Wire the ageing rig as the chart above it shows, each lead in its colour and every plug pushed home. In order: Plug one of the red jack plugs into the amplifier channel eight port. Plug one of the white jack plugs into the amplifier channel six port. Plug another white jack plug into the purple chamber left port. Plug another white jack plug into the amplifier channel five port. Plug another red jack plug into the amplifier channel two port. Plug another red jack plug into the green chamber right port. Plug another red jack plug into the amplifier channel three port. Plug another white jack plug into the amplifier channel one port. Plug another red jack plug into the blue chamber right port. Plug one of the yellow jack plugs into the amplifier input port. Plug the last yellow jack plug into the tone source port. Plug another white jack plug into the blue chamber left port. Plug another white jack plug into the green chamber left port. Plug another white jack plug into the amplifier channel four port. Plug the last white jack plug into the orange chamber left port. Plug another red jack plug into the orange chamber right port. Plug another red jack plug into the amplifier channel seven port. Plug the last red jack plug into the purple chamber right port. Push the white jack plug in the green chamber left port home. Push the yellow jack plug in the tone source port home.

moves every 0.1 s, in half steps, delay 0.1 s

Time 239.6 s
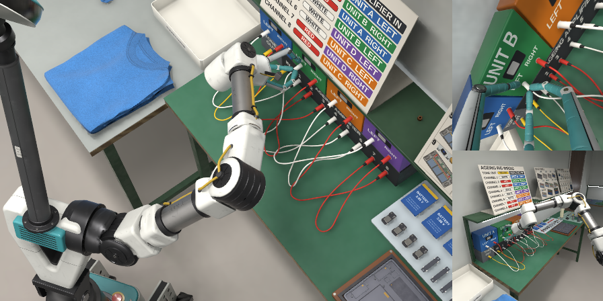C562 R513929534562565544447576462016t500476699i510505698m496507696e475861415

R494500494m515477489
Rm517481489
Rm520487489
R498492501m523492489
hold
Rt500502500i504507503m496509503
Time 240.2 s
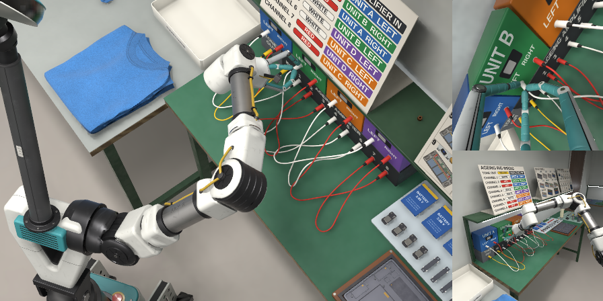C562 R512930533562565544447576462013t500476699i506499696m492498696e476861414

Rt500508500m496509504
R496492499t500501500i502505502m498507503
R482486489t500505498i494498498m507497498
R462474481t500506497i492496496m510494496
R439472480502498499500t500508498i487493496m512493496
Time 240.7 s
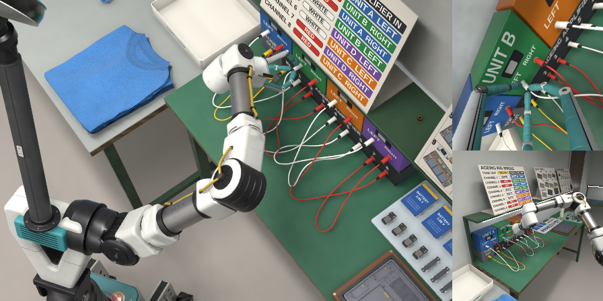C562 R511928533562565544448576462010t500481698i506503698m493504698e475861414

R422482486504496501500t500506499i493496497m507496497
R410498496509494503500t500504499i492497497m508497497
R408510501510492505500t500497503i508507503m493507503
R409524505512492504500t500497502i502504501m498504501e506508511
R417538509512492504500t500498503i507506503m494506503e521526520
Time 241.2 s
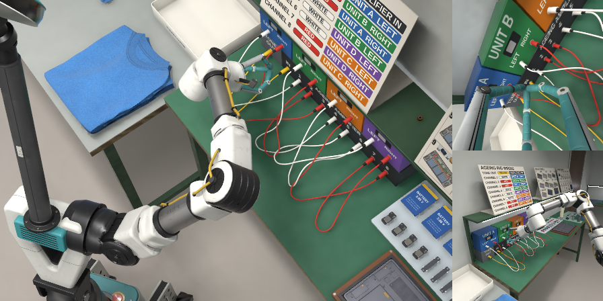C562 R493927532560563550448578464006t500487698i507503698m493503698e472857411

R434560511512492504500e528536528
R453572516510492505500
R470574529t500501500i501501500
R486568547504496501500e514532567
R502550565e517540570
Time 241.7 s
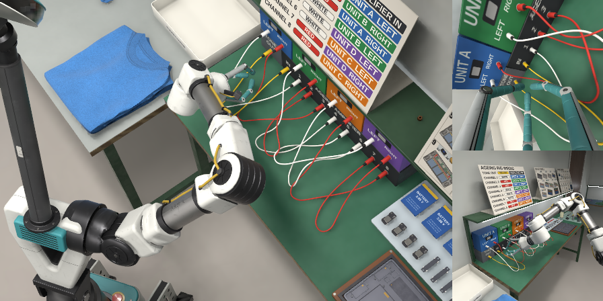C562 R482939536555560557448579467013t500486700i512506700m489506700e475861418

R516530575e516542566
R524512578e516544560
R525504576e512540555
R523500564
R516498549
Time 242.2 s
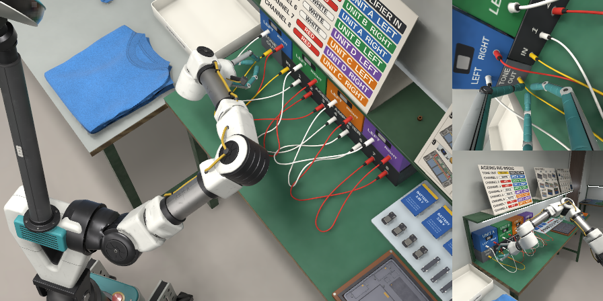C562 R485947552555560558448579468013t500487700i511507699m489506700e477869433

R508496529
hold
hold
hold
hold
R505504509501506502500e504520520
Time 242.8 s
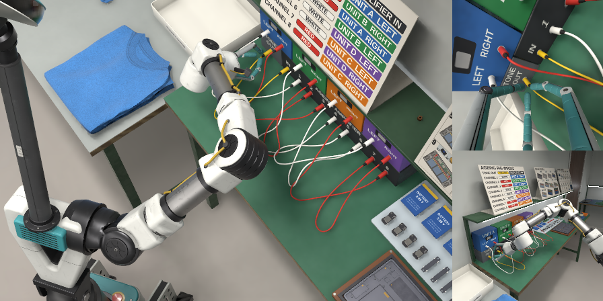C562 R488947559555560558448579468013t500487700i511507699m489507700e477870438

R513512519499512503500e508536535
R515520525499512503500e509544541
R515518520e509536528
R508508510500504500500e507522515
R503502501
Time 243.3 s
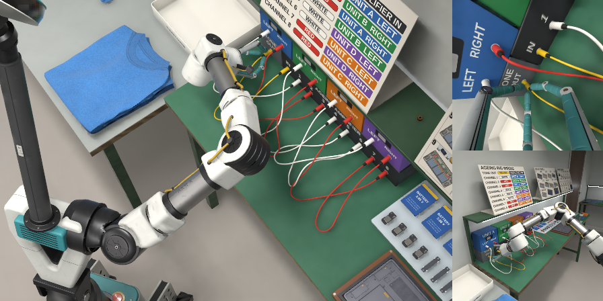C562 R491951562557561555445578470013t500487700i511507699m489507700e478875443

hold
hold
hold
Rt500489500i484491493m516491493
hold
Ri482490492m514492493
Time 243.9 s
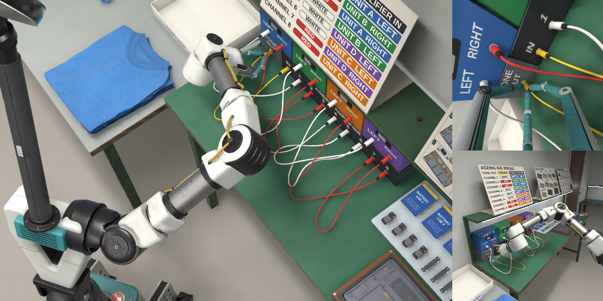C562 R491951563558561554445578471011t500481700i508503698m493503698e478876444

Ri478490489m520491490
Rm523492489
Rm525495489
Ri478492490m526498489
Rm528500488
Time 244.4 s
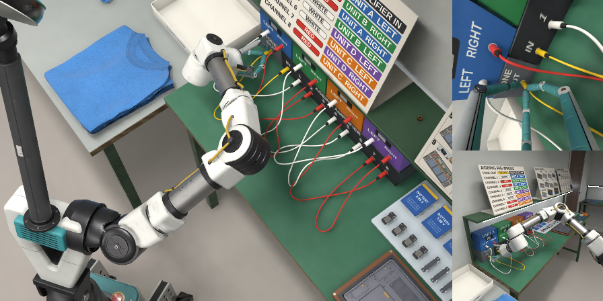C562 R491952563558561554445578471012t500476700i507500696m495499696e478876444

Rm529502488
hold
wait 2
R501496504
R504496507
R507496508
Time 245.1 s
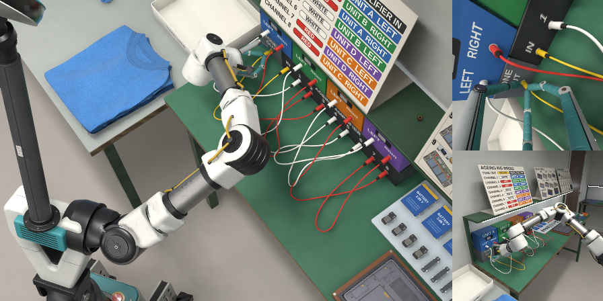C562 R491951563558561554445578471012t500476700i508501697m496502696e478876444

R509496509m511492494
R511496509m516487490
R514496510m518484489
R514496510m519485489
R511496509
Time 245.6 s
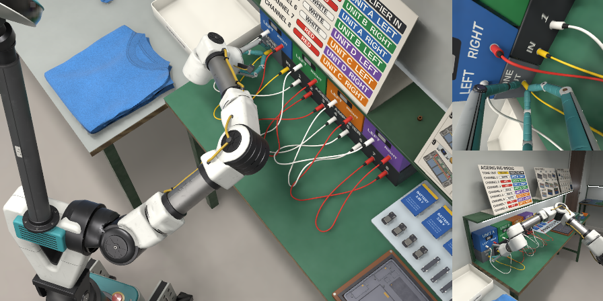C562 R491951563558562553444578470012t500476700i507503696m495503696e478877444

R505498503
R499498498
R499498498
hold
hold
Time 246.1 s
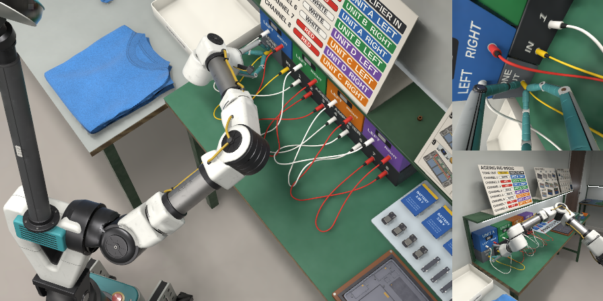C562 R491952563558562554444578470012t500476700i506500696m494499696e478877444

R501492502
hold
Rt500504500i505507504m496508504
Rt500509500
R499492498t500505498i499503501m502504501
R489486487t500507497i491496497m509496497
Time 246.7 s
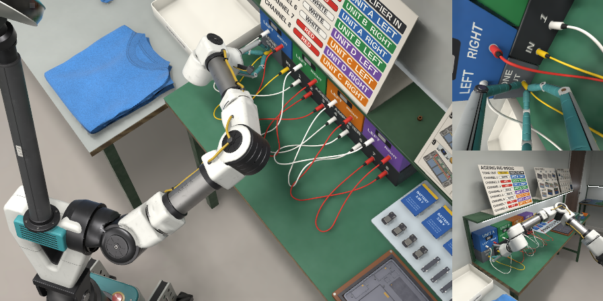C562 R491951563558561554445578471012t500480700i509504698m492503699e478876444

R480474471t500504500i502502500m497502500
R466470448i505504502
R460476431
R461482420i503502501
R464478417
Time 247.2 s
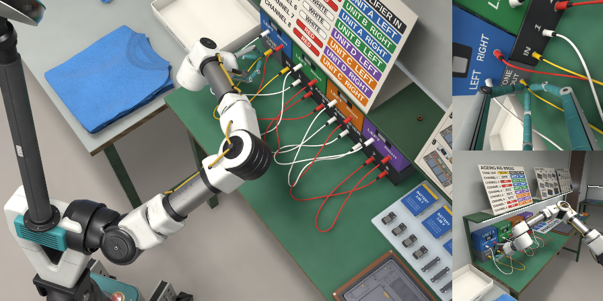C562 R487947555558561554445578471013t500487699i511507700m489506699e479874438

R468468418496498501500e519500437
R471458419492496503500e522506432
R476448422491494503500e520508428
R479442425489494504500
R483436430487494506500
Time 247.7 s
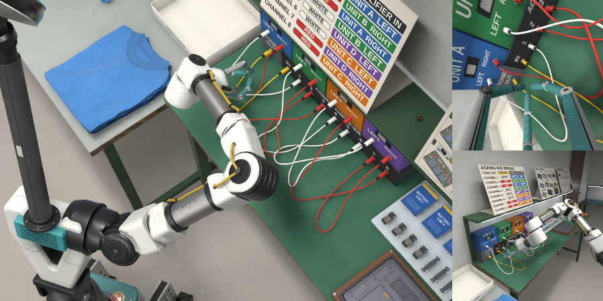C562 R481942539556563554445577468014t500487699i512507700m488507699e483873423

R484434434485494507500
R487434437487494504500
R487438441489494504500
R490448451492496503500
R492460463
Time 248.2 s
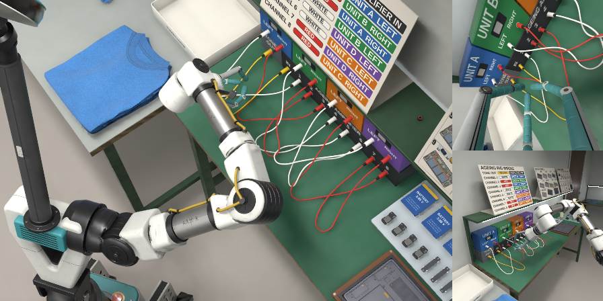C562 R476927522550570551444571458014t500487699i512507700m488507699e484873408

R494476477
hold
hold
hold
hold
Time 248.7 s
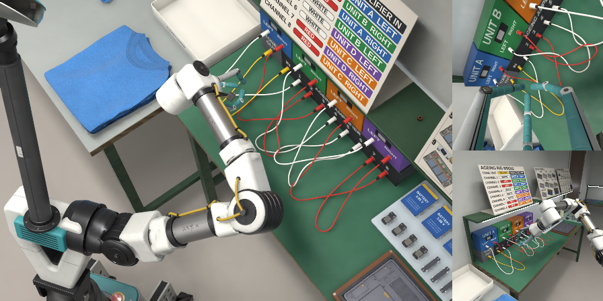C562 R476922517549571550444570456014t500487699i512507700m488507699e484873404

hold
hold
hold
hold
hold
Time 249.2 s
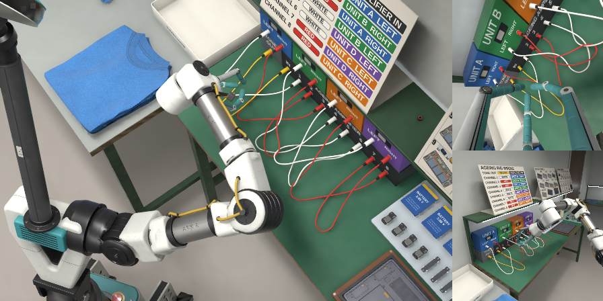C562 R476922517550571550443570456014t500487699i512507700m488507699e484873404

hold
hold
hold
hold
hold
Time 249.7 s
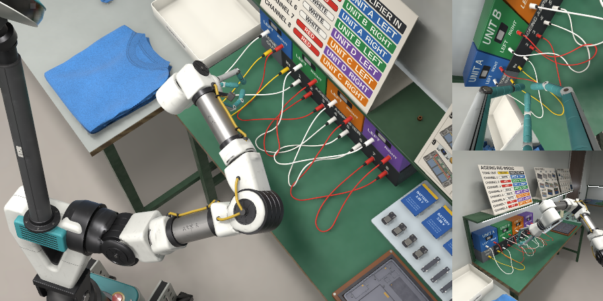C562 R476922517550571550443570456014t500487699i512507700m488507699e484873404

done
